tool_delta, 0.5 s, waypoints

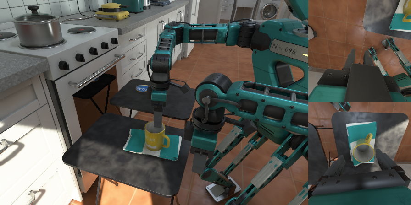R 25 435 598, 0 100 0, -12 0 -99, 94. L 120 394 338, -1 100 0, 32 0 95, 28. Camera 1160, 1 53 85, 100 -1 0

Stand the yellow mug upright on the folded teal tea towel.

R577421455501500500500 L500500500
